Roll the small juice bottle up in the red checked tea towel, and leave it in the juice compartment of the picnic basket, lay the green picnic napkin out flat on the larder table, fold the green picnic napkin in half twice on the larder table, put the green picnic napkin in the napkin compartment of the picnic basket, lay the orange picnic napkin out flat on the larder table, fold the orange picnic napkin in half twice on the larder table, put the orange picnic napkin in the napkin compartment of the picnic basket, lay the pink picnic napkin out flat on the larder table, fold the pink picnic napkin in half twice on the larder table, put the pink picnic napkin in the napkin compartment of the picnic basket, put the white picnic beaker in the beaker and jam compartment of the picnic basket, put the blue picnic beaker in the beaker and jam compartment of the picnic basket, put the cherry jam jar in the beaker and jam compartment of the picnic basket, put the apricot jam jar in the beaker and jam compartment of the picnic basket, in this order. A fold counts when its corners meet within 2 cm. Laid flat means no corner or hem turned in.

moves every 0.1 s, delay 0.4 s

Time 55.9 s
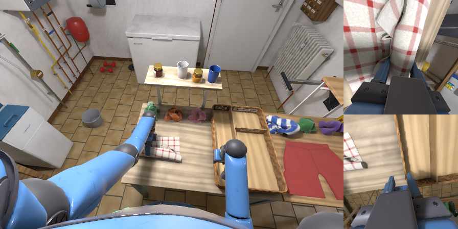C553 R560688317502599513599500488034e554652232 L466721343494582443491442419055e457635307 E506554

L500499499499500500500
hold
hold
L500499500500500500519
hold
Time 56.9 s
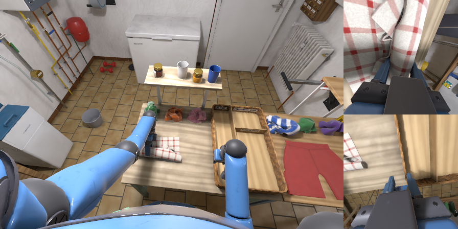C553 R560688317502599513599500488034e554652232 L466721343494581442491441419055e457635308 E506554

hold
hold
hold
hold
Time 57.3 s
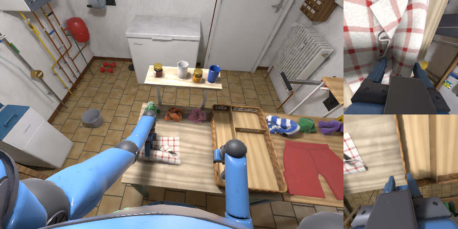C553 R560688317502599513599500488034e554652233 L466720344494581442491441419074e457635309 E506554

L500502500501500500500
L500502500503500500500
L500502502506500500500
L500501503510500499500
L500501503514500498497
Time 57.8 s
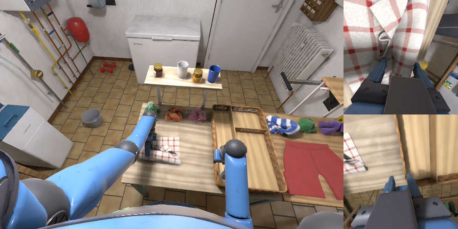C553 R560688317502599513599500488034e554652233 L466720343494581442491441420074e457635308 E506554

L500501503516500498496
L500500502517500498509
L500499500517500498500
L499500499517500499500
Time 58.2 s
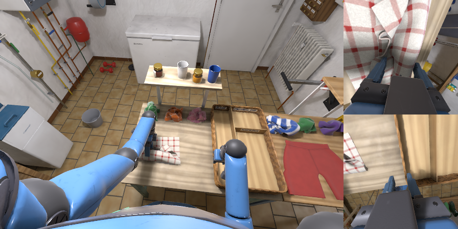C553 R560688317502599513599500488034e554652233 L466720344494586449491449415075e456640301 E506554

L499501499517500499500
L500501500516500498500
L501501500515500498500
L501501500516500498500
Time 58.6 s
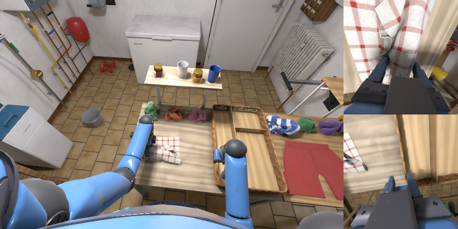C553 R560688317502599513599500488034e554652232 L466720344498597475489475404071e452649280 E506554

L500501500517500498500
L500502500517500499500
L500503501517500499500
L500503502517500498500
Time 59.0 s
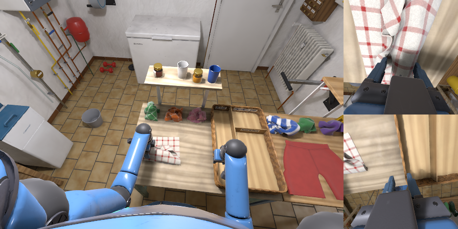C553 R560688317502599513599500488034e554652232 L466720344500600499489500401073e449652265 E506554

L500503502517500498500
L500502502515500498500
L500502502512500499500
L500502501508500499500
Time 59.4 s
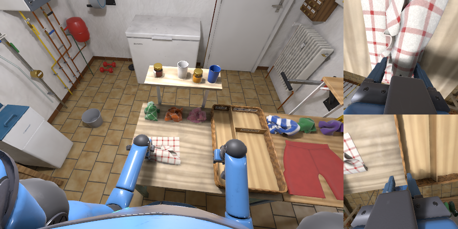C553 R560688317502599513599500488034e554652233 L466721345503597525489525404074e446653251 E506554

L500502500504500499500
L500502501502500500500
hold
hold
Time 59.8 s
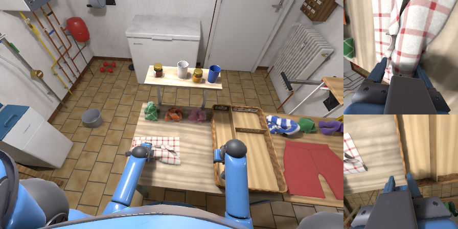C553 R560688317502599513599500488034e554652233 L466722346505589544490545411073e445652243 E506554

hold
hold
L500502500499500500500
L500502499498500500500
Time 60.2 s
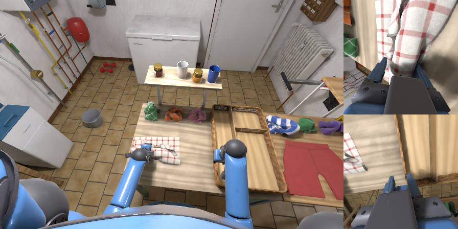C553 R560688317502599513599500488034e554652233 L466722346506588547490547412073e444652243 E506554

L499501498496500500500
L499500496493500501500
L500500496491500501500
L500501498489500501500
L500502499489500501500
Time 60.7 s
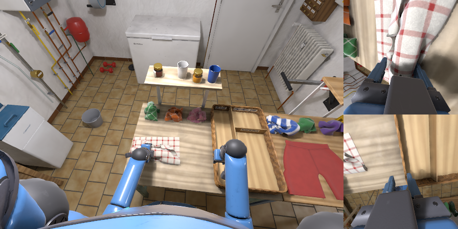C553 R560688317502599513599500488034e554652233 L466722346506589546490546412073e444652243 E506554

L500502500492500501500
L500501501494500501500
L500501501
L500500501499500500500
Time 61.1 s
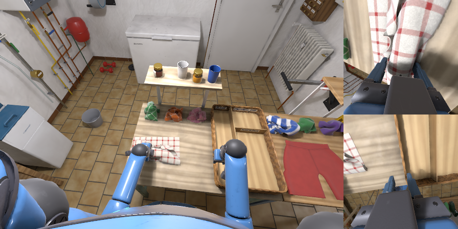C553 R560688317502599513599500488034e554652233 L466722344504594533490534406073e446652248 E506554

L500500499
hold
hold
hold
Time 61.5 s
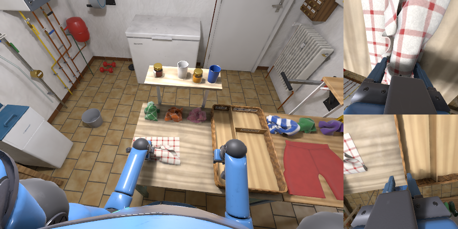C553 R560688317502599513599500488034e554652232 L466723344503597525489525404073e447653253 E506554

hold
hold
L500500500500500500494
hold
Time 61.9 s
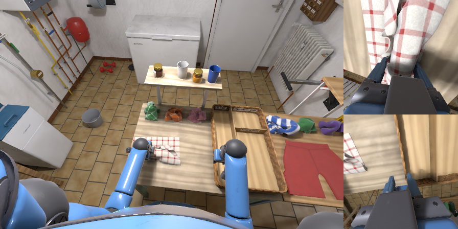C553 R560688317502599513599500488034e554652232 L466723344503597524489524404073e447653253 E506554

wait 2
L500500500500500500494
L500500500500500500494
L500499500500500500494
L500499500500500500494
